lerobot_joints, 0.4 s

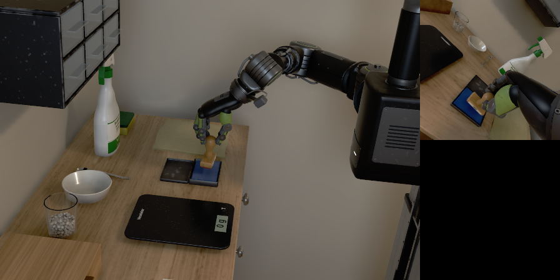R joints 87 54 103 128 -120 -89 71, 456 -47 106, 0 -1 -100, 100 0 0, 21, tips 16 33 113, 25 68 113, 6 72 115, -11 64 111, -28 66 99. Torso joints 729. Camera 365 1188 713, 7 -89 -44, -99 -11 6
{"j1.pos": 87.1, "j2.pos": 53.5, "j3.pos": 103.3, "j4.pos": 127.6, "j5.pos": -120.2, "j6.pos": -88.9, "j7.pos": 71.4, "grip.pos": 25, "thumb_x.pos": 16.2, "thumb_y.pos": 32.8, "thumb_z.pos": 112.8, "index_x.pos": 24.6, "index_y.pos": 68.2, "index_z.pos": 113.3, "middle_x.pos": 5.8, "middle_y.pos": 71.9, "middle_z.pos": 114.7, "ring_x.pos": -11.4, "ring_y.pos": 63.9, "ring_z.pos": 111.5, "little_x.pos": -28.2, "little_y.pos": 65.6, "little_z.pos": 99.1, "t1.pos": 729.0}

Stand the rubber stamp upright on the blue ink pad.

{"j1.pos": 86.8, "j2.pos": 53.9, "j3.pos": 103.0, "j4.pos": 127.9, "j5.pos": -120.6, "j6.pos": -88.4, "j7.pos": 71.5, "grip.pos": 8, "thumb_x.pos": 17.2, "thumb_y.pos": 41.9, "thumb_z.pos": 109.7, "index_x.pos": 24.5, "index_y.pos": 64.3, "index_z.pos": 113.4, "middle_x.pos": 6.8, "middle_y.pos": 64.0, "middle_z.pos": 112.8, "ring_x.pos": -11.4, "ring_y.pos": 63.8, "ring_z.pos": 111.5, "little_x.pos": -28.1, "little_y.pos": 65.4, "little_z.pos": 99.1, "t1.pos": 729.0}
